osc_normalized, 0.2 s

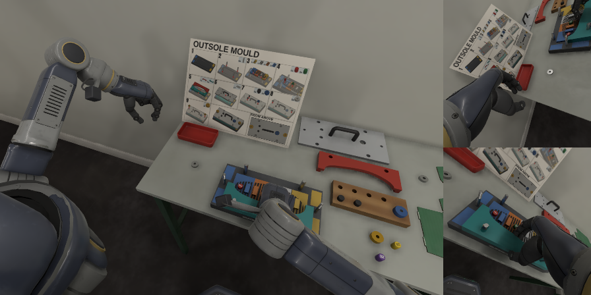R 375 4 50, 4 2 -100, 100 -3 3, 34, tips 15 21 125, 23 72 126, 6 70 125, -11 43 56, -22 42 51. L 486 402 163, 0 0 -100, -71 71 0, 24, tips 15 -27 125, 23 -66 125, 7 -66 125, -10 -40 66, -21 -39 59. Base. Camera 106 28 607, 60 22 -77, 34 -94 0

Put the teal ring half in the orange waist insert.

[-0.001, 0.001, -0.013, 0.000, 0.000, 0.000, 0.59, 0.000, 0.000, 0.000, 0.000, 0.000, 0.000, 0.000, 0.000, 0.000, 0.000, 0.000, 0.000, 0.000, 0.000, 0.000, 0.000, 0.000, 0.000, 0.000, 0.000, 0.000, 0.50, 0.000, 0.000, 0.000, 0.000, 0.000, 0.000, 0.000, 0.000, 0.000, 0.000, 0.000, 0.000, 0.000, 0.000, 0.000, 0.000, 0.000, 0.000]
